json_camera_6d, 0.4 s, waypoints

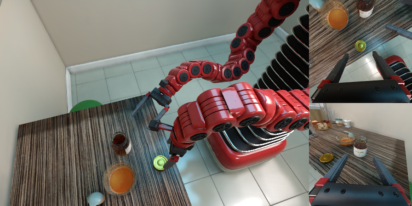R -50 67 759, -64 76 -12, -73 -55 40, 80. L 46 168 641, -20 54 82, 18 -80 57, 76. Camera 1488, -1 -58 -81
{"right": {"position": [-0.050, 0.067, 0.759], "rotation": [-0.239, -0.345, -0.908, -0.729, -0.554, 0.403], "gripper": 0.080}, "left": {"position": [0.046, 0.168, 0.641], "rotation": [-0.965, -0.256, -0.063, 0.177, -0.805, 0.567], "gripper": 0.076}}

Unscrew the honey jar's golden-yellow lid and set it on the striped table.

{"right": {"position": [-0.052, 0.068, 0.758], "rotation": [-0.239, -0.345, -0.908, -0.729, -0.554, 0.402], "gripper": 0.080}, "left": {"position": [0.046, 0.168, 0.641], "rotation": [-0.964, -0.257, -0.063, 0.178, -0.804, 0.567], "gripper": 0.076}}
